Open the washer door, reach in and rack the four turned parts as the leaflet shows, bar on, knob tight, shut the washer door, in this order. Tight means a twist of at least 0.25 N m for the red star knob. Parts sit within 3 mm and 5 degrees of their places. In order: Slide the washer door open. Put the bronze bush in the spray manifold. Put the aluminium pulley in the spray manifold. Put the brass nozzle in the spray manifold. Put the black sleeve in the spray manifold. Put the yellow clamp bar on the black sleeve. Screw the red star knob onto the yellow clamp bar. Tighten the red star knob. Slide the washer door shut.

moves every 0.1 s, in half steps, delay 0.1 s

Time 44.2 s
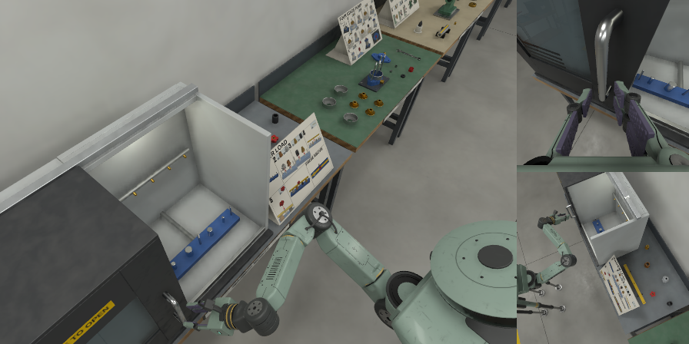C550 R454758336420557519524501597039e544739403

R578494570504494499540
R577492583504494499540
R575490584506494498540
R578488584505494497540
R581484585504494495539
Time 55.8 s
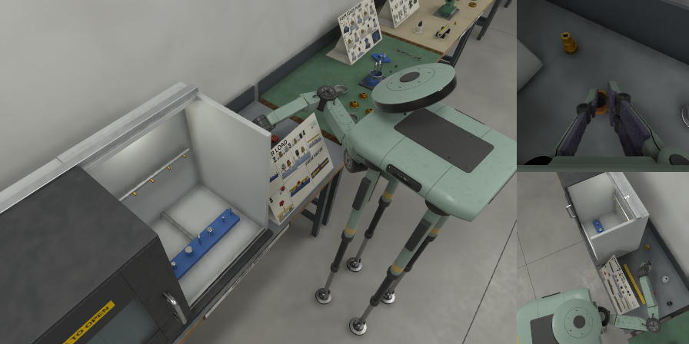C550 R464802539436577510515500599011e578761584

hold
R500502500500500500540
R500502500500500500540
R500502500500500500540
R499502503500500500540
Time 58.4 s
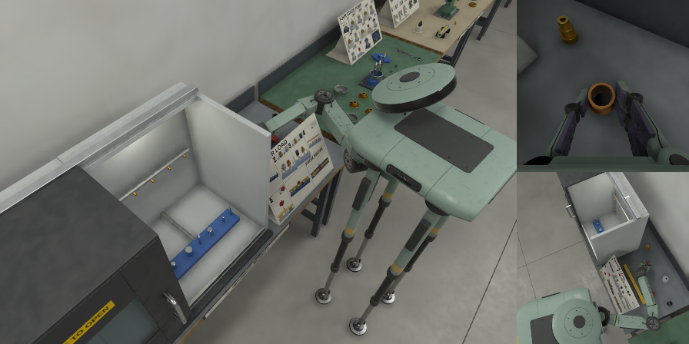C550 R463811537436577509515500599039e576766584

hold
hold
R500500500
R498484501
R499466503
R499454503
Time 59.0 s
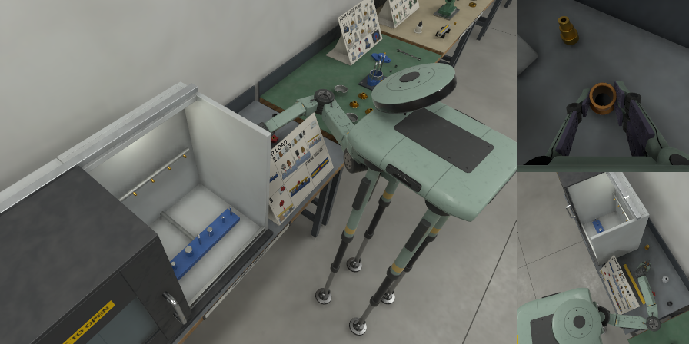C550 R463811537437577509515500599036e576765584

R502458499
R500474500
hold
R500498500
hold
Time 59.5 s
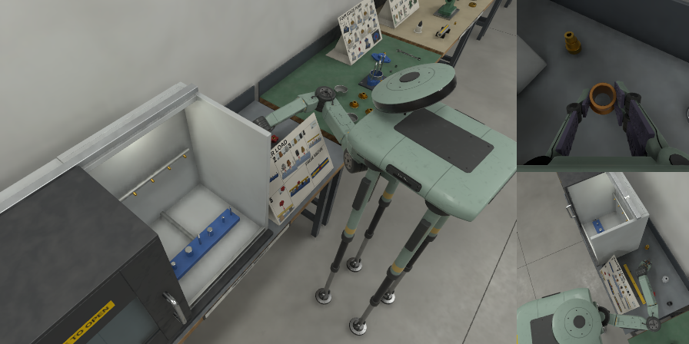C550 R463803537437577509515500599036e576761583

hold
R500498500
R507486495
R518464488498500501500
R531438478497502502500
R542420473497502502500
R548410467498502504500
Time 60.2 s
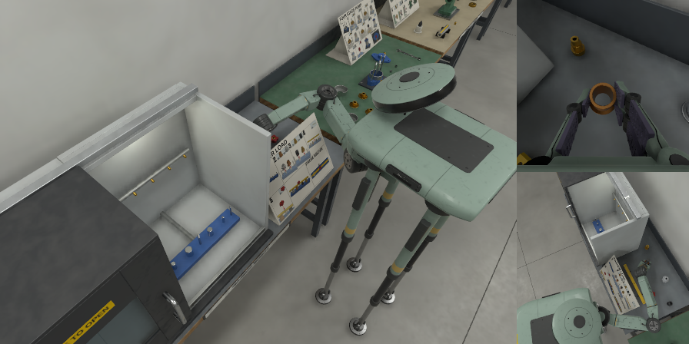C550 R467796535436576509515501599036e578758584

R549406466498504504500
R549408466497504502500
R549408466497502502500
R549408466497502502500
R549406466495502503500
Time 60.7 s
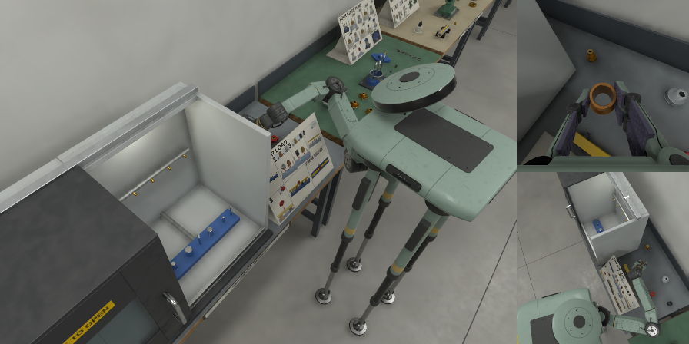C550 R479773526434574509518504598036e583746583

R549404466495502503500
R548404467498502504500
R547404465498504504500e503458483
R545404464e480476485
R541418467498502501500e474480484
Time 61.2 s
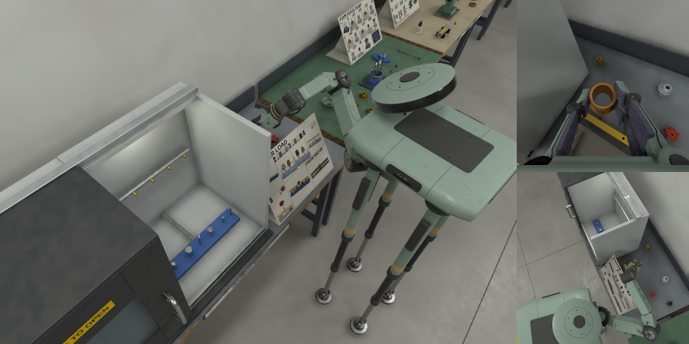C550 R492748518431572508520508598036e587734579

R531436474498502501500e486474483
R520456484
R509478492
hold
hold
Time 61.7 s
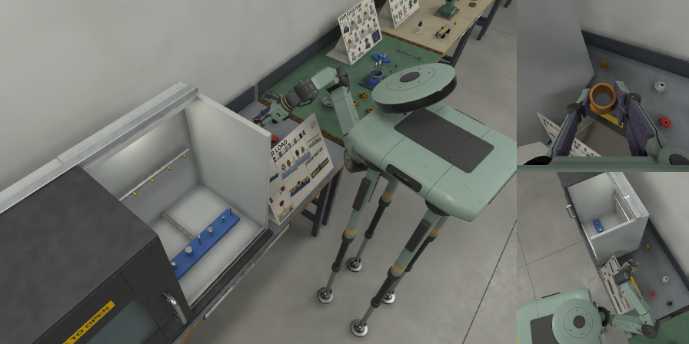C550 R499734512431572509521509597036e584729576

hold
B497501500
B489504500
B478507500
B466511500
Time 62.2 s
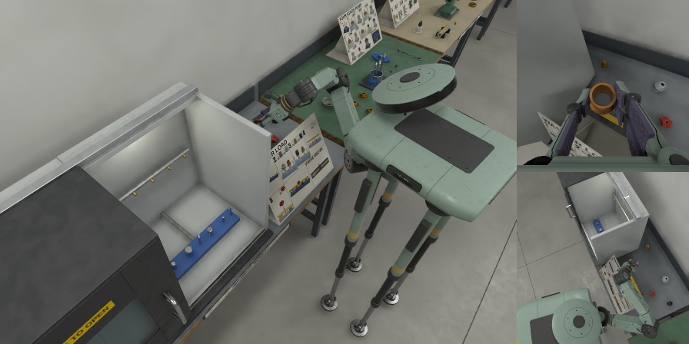C550 R499734511431572508521509597036e585729574

B456515500
B448518500
B442520500
B437521500
B436521500
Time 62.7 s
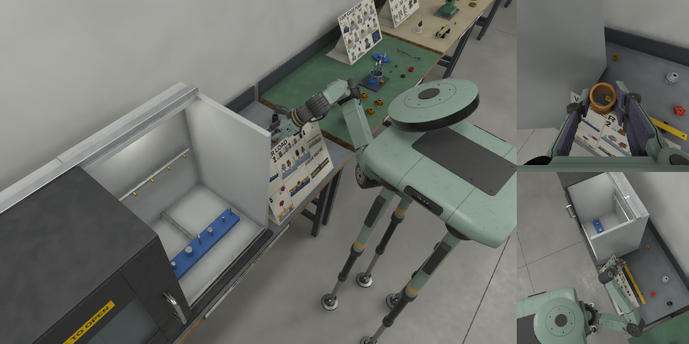C550 R509734488431572508521509597036e594729552

B436521500
B439520500
B445518500
B451516500
B462513500
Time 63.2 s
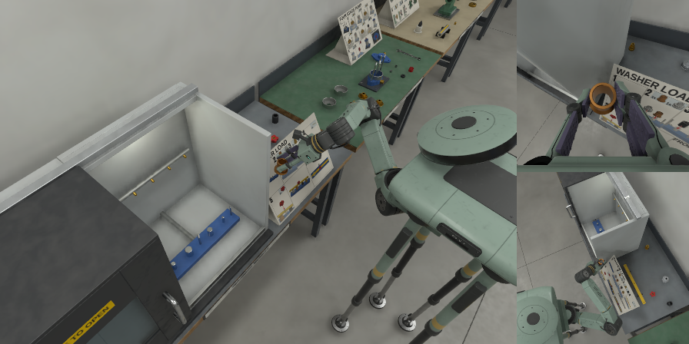C550 R523734456431572509521509597036e608729521

B472510500
B482506500
hold
hold
hold
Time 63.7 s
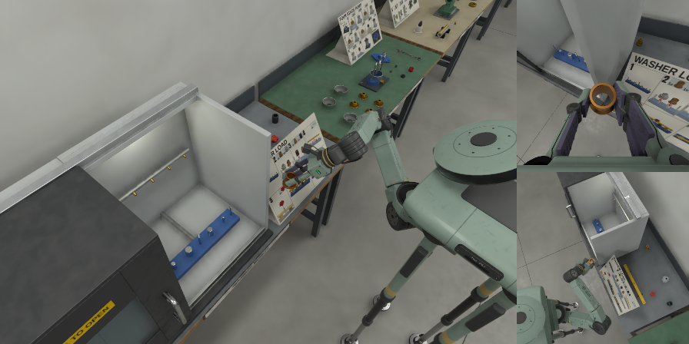C550 R528734443431572509521508597036e613729508

hold
hold
hold
hold
R487510477500502500500e473494489
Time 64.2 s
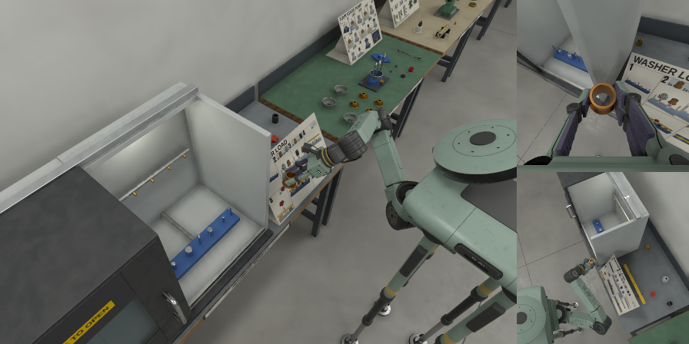C550 R528734444431572508521509597036e613729508

R473522453499506498500e435496477
R455536431501510497500e414488460
R445542424499510496500e398494447
R439544423501510497500e400492440
R432544430501510497500e402506439
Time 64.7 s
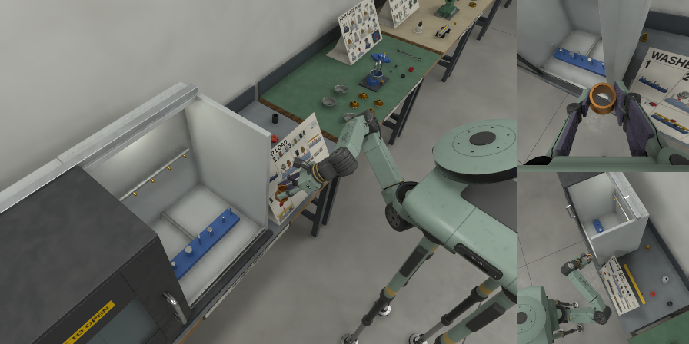C550 R520741431433574512527508596036e597728500

R421546442501510497500e406518438
R411546452501510497500e416518439
R406546463502510499500e433510442
R406544473502510499500e444510444
R402544478502508499500e447516444
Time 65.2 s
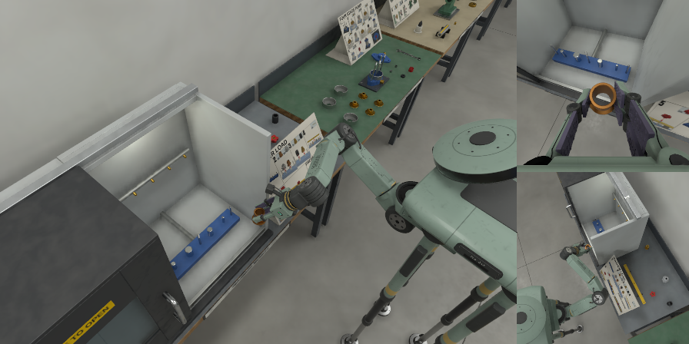C550 R499753417438576519536506593036e574730484

R400542482504508499500
R400542482504508499500
R399544480503508501500
R399546480503508501500
R398546483503508501500
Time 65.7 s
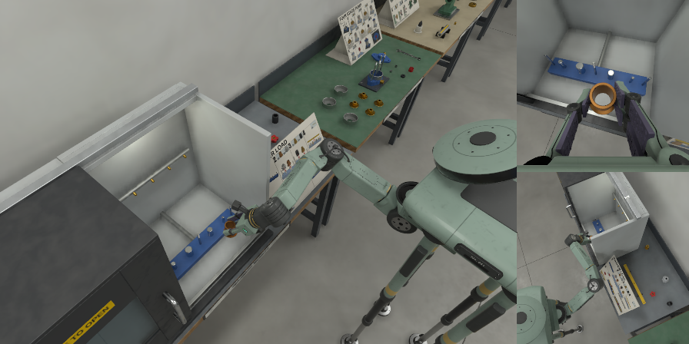C550 R473764411441576526544503590036e560735468

R399542484503508501500
R402542488503508501500
R401544490503508501500
R403548494503506501500
R423544502501504502500
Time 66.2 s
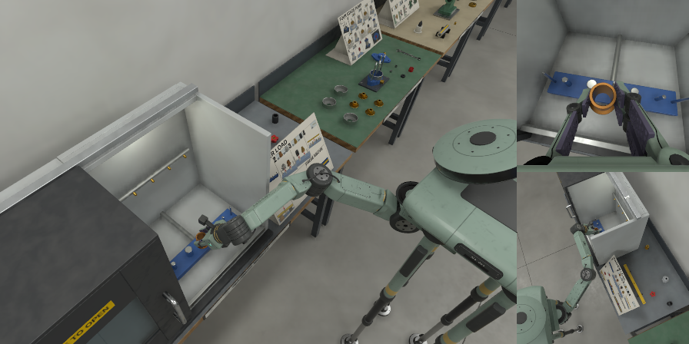C550 R447776407445577533551500586036e549744445

R450536508
R474518508
R492506506501500502500
hold
hold
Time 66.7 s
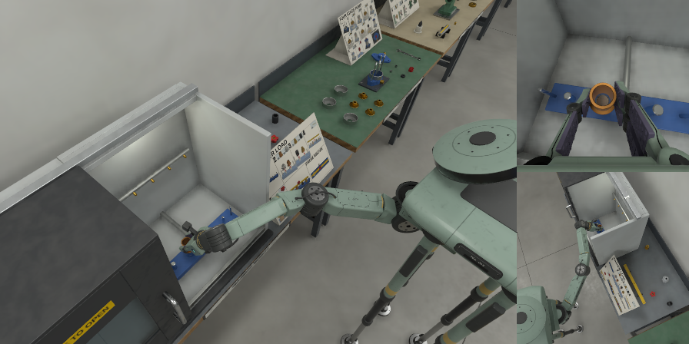C550 R435784408445576534553499585036e546751432

hold
R500498500
R497504499
R497516499499502498500
R497528499
R498534501
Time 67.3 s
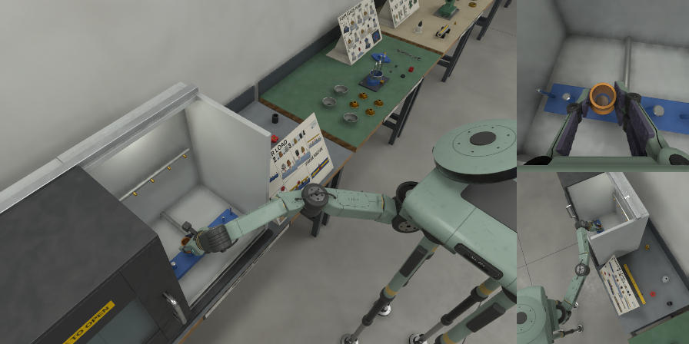C550 R435786408446577535553499585036e546751431

R500534500
R500534500
R500534500
R500532500
R500524500
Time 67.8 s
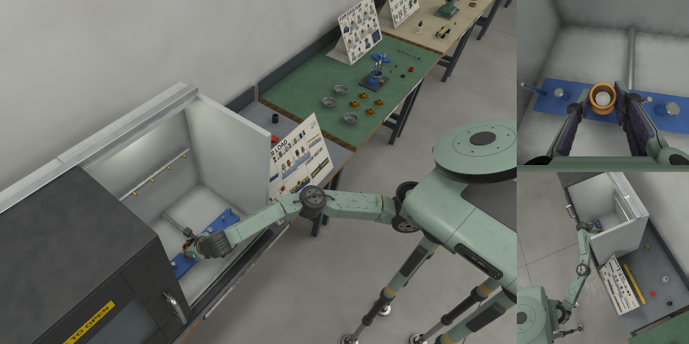C550 R435795408446577535554499584036e545755433

R500512500
hold
hold
R500504500500500500515
R500504500500500500512
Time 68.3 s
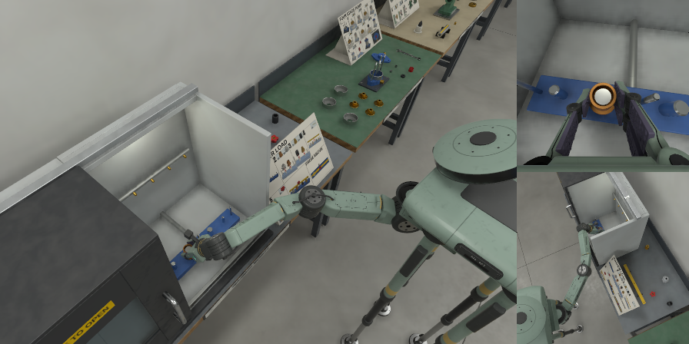C550 R435798408446577535553500585036e545757434

hold
hold
hold
hold
R505486497
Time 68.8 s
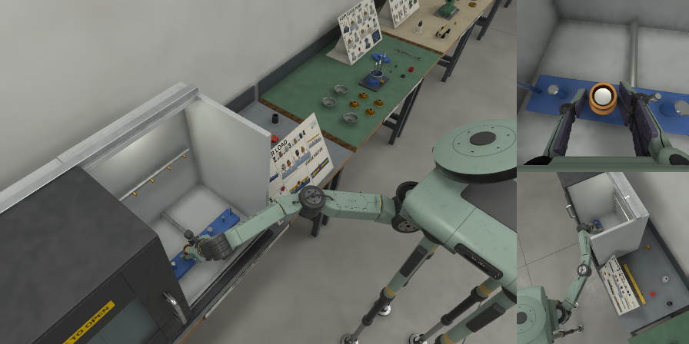C550 R435798408446577535553500584050e545757434

R514464493
R525448487500500500505
R532450490
R542462493497500499500
R555472499494500499500
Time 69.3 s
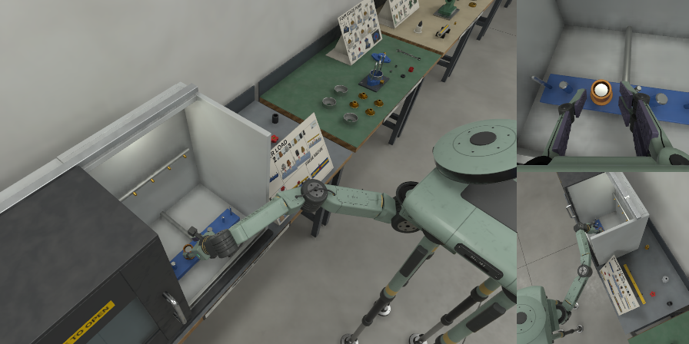C550 R440788406446576534553500585053e546752437

R574474502492500498500
R594474506489500498500
R607472511487500499500
R611472516489500498500
R612472518488500496500e540484586
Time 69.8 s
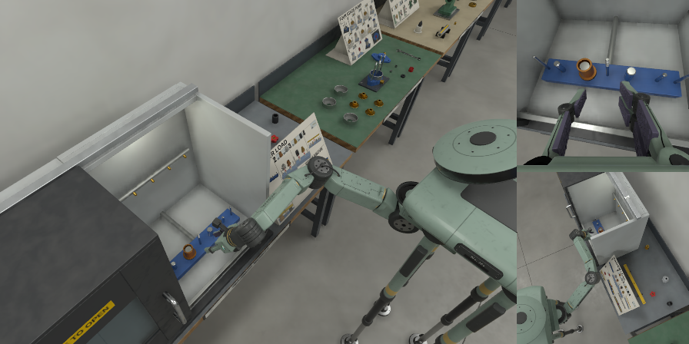C550 R463781407445579527553507585053e552745457

R610472519489500495500
R611472523489500495500
R607470528491498497500
R604466535492498496500
R600464540495498496500
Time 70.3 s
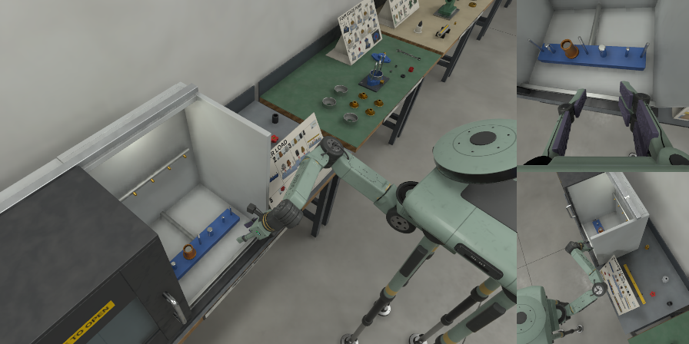C550 R491774413445581519552515584053e564740479

R596462548497498495500
R589458558499496496500e562498562
R582452570503494493500
R569450576505494494500
R555446583508494494500
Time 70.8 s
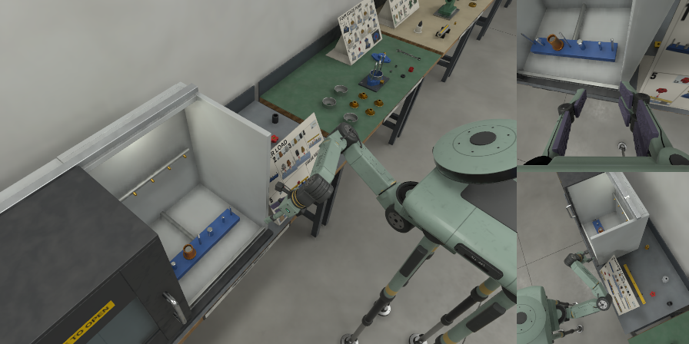C550 R514763428447583517548514586053e580738495

R541444591510492493500
R528442597510492493500e584478537
R516442601511492495500e580474528
R504440601512492496500e561486521
R492442601511492495500
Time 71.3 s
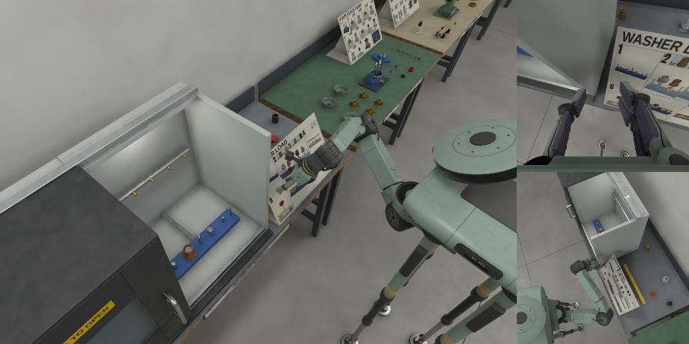C550 R522748452449583520542504590053e600734506

R485450588509494496500
R485458573508496497500
R490472548506498498500
hold
R498498504
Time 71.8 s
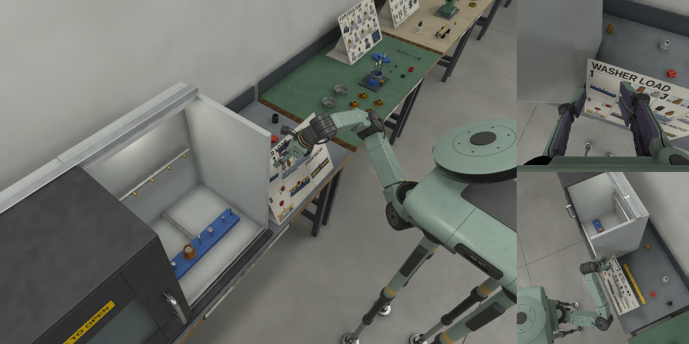C550 R520737470451584523538497592053e607733508

hold
R500500500
B503498500
B512494500
B524489500
B537483500
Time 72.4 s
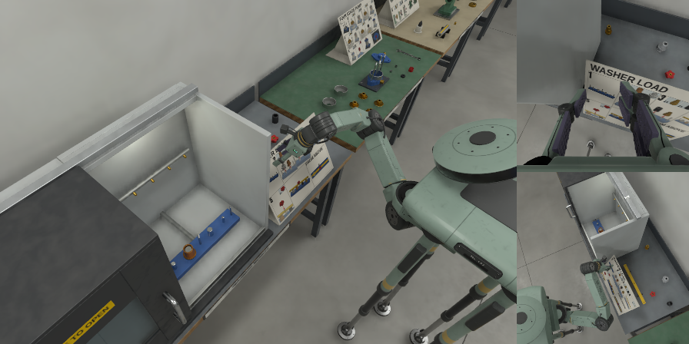C550 R519737472450583524539497592053e607733510

B547477500
B553474500
B558472500
B559471500
B557472500
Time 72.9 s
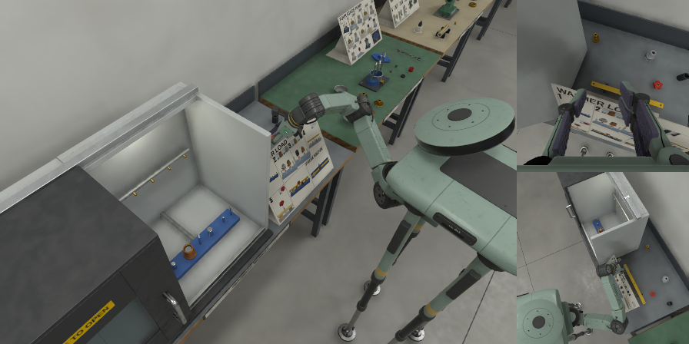C550 R512737497450584524539497592053e600733535

B551475500
B543480500
B534484501
B522489501
B509495500
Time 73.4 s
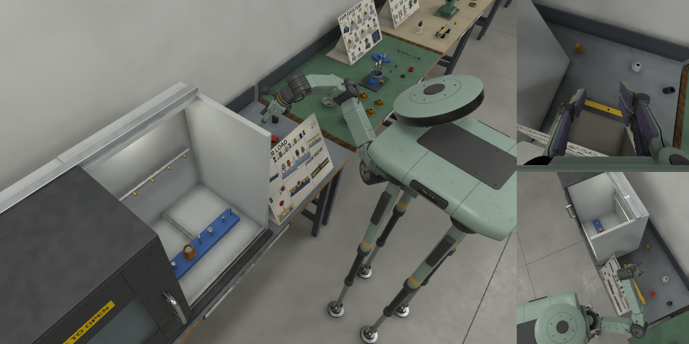C550 R504738525450584523538497592053e592733562

hold
hold
hold
hold
hold
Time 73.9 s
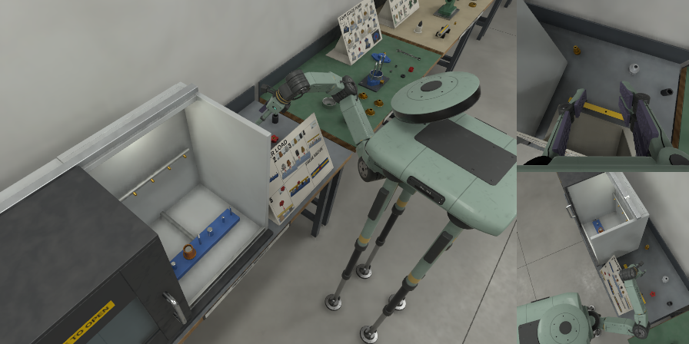C550 R504737527450584524538497592053e591733564

hold
hold
R496504501499500498500
R488516504498498494500e499498498
R474534508496496491500e498496497
R463550513494494487500e496498498
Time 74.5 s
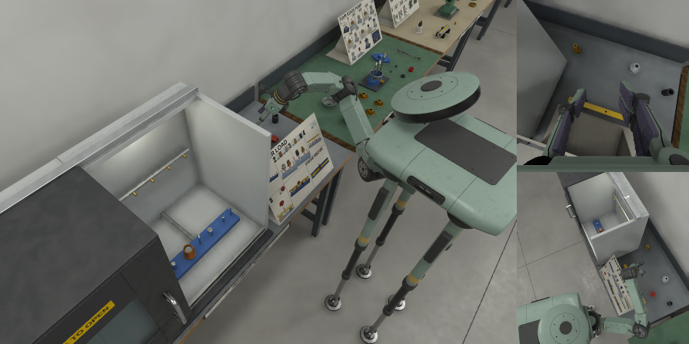C550 R502740527452585522538497593053e591733564

R453566520491492484500e492496496
R447580532490492482500e491494494
R444590546489494484500e494494495
R444598560487496485500e494494495
R446602576488498486500e493494493
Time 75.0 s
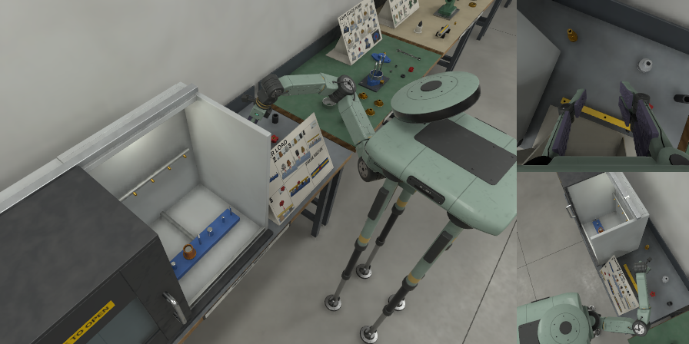C550 R489759535465593513532499595053e589732563

R453600593490502490500e493492493
R462594607492506496500e497494495
R473584616497508499500e501494497
R483570621502508503500e503494498
R492558619503508505500e501492497
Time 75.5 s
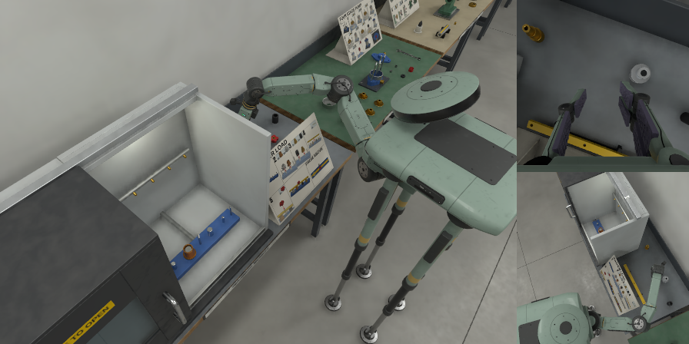C550 R479783561472596507535503594053e586730561

R499542608506508505500e502492496
R503530593508508504500e502492496
R504518570508506504500e502494499
R502510542e502496499
R501504519
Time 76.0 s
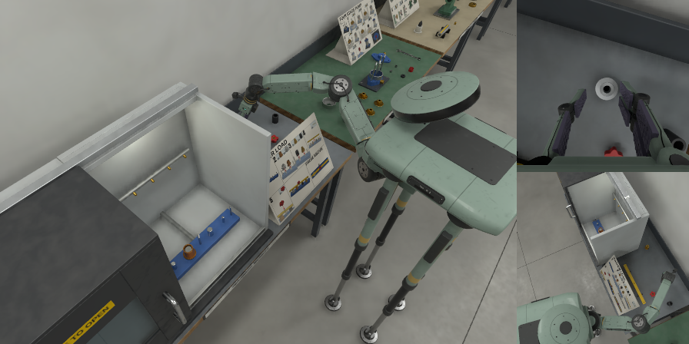C550 R479792585469594513541500591053e586729561

hold
R500498500
hold
R500502500
R500518500e503514508
R500538500e502532518
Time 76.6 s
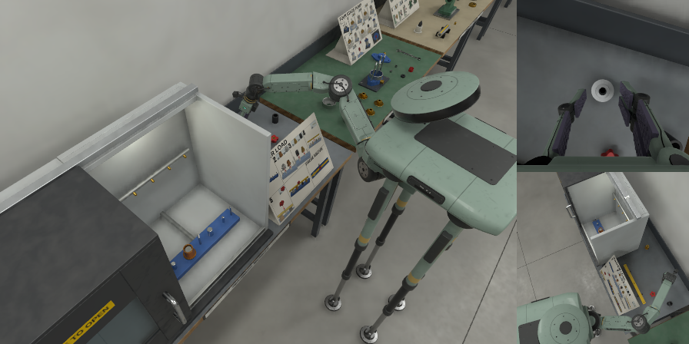C550 R479793586469594514541500591053e586729561

R498552501e504546524
R498554501e501546523
R498550501e502546520
R498540501e502544518
R500524500e504530512
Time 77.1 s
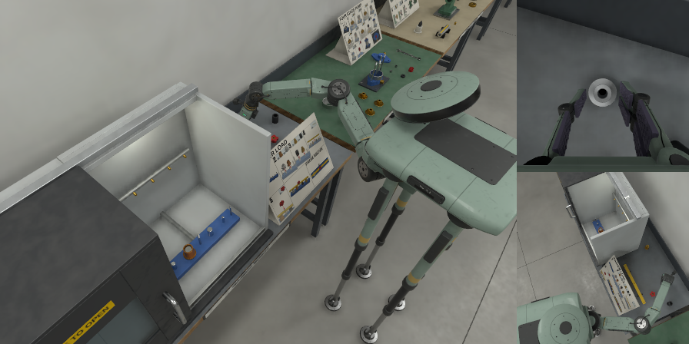C550 R478804586469594514541500591053e587739566

hold
hold
hold
R500500500500500500460
R500500500500500500460
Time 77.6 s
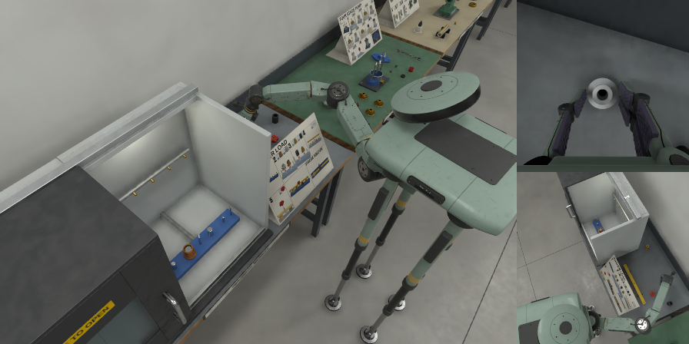C550 R478807586469594514541500591053e587743567

R500500500500500500460
R500500500500500500460
R500500500500500500462
hold
hold
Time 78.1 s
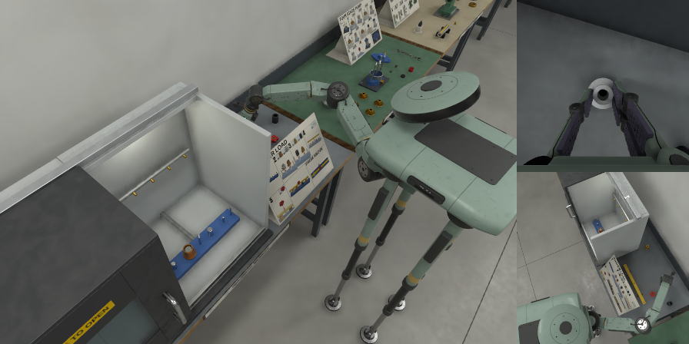C550 R478807586469594514541500591031e587743567

hold
R500492500
R500474500
R500458500
R500456500
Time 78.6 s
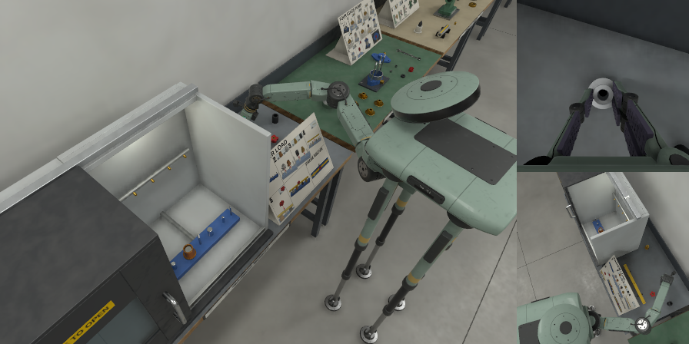C550 R478805586469594514541500591030e587742567

R500466500
hold
hold
R500500500
hold
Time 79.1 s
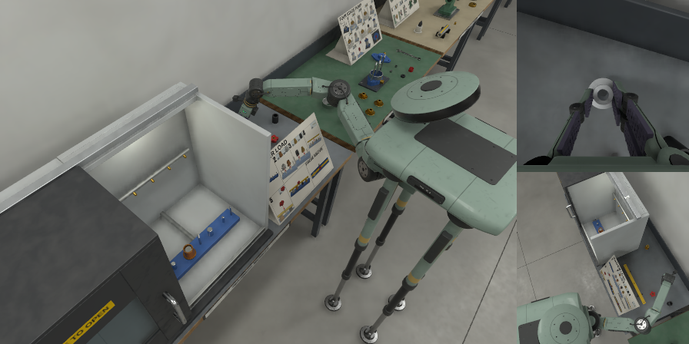C550 R478799586469594514541500591030e587739566

R507490493
R521474481499500503500e528500510
R539454468e547500516
R553440457e558510521
R558428450499498503500e559504518
R560426449498498504500e556502515
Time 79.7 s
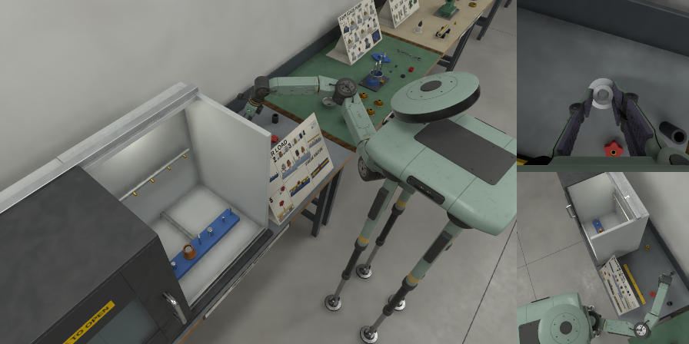C550 R485790580467594514541501591030e596739569

R561426451497498502500e553498510
R561428448497498502500e548488503
R560430446e544488501
R561428448498498501500e538496503
R560430449497498502500e536492499
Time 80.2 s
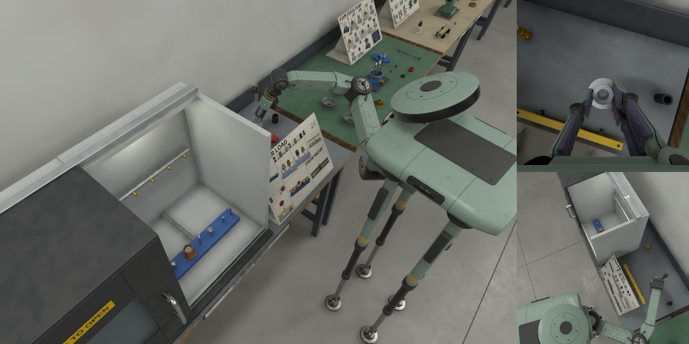C550 R501771567464592513539503592030e610738571

R560428449497498502500e540480494
R559426448498498501500
R557426446498498501500
R560426446498498501500
R559426448498498501500
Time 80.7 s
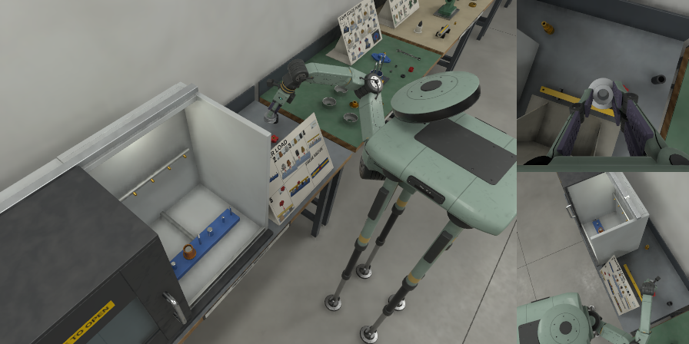C550 R516753554462592511538504592030e620733569

R559426448498498501500
R559426448
R553434454498500501500
R543446463
R529464475
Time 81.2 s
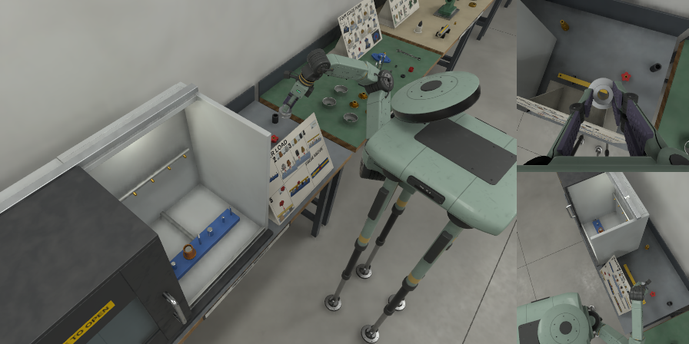C550 R531735541460591511537505593030e628724564

R512482489
hold
hold
hold
B499501500
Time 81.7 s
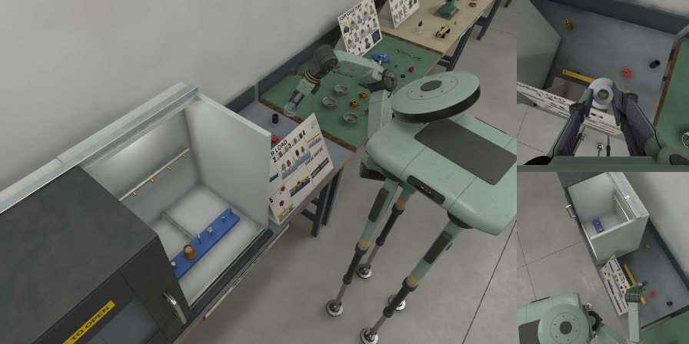C550 R535730538460591510537506593030e630722563

B495504500
B491509500
B486515500
B481521500
B475525500
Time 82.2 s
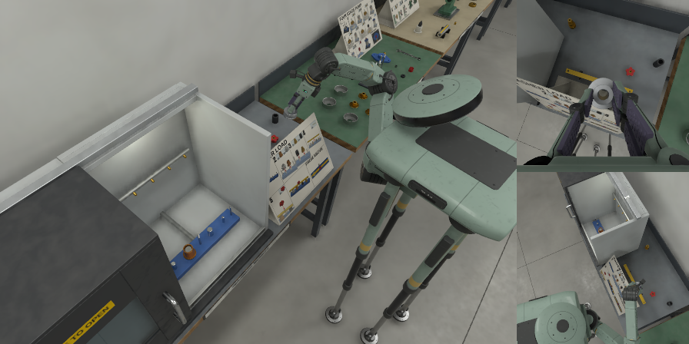C550 R535730532460591510537506593030e629722558

B471529500
R501498497 B468533499
B465537499
B461540499
B460541500
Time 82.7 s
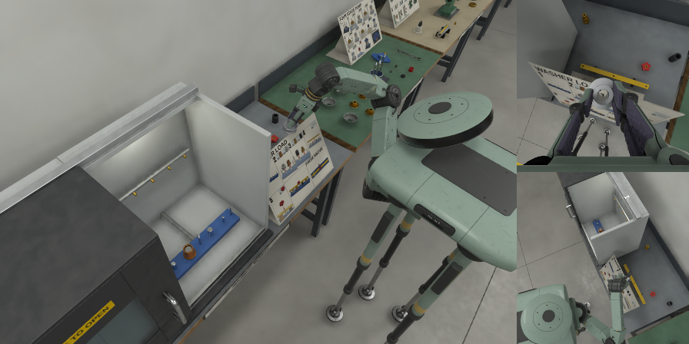C550 R533730509460591510537506593030e628722536

B459543500
B458545500
B456545500
B456545500
B458544499
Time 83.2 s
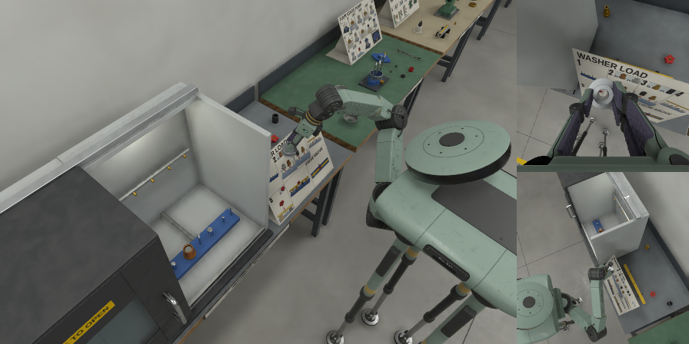C550 R530730477460591510537506593030e625722505

B460542499
B462539500
B464537500
B467534500
B471530500
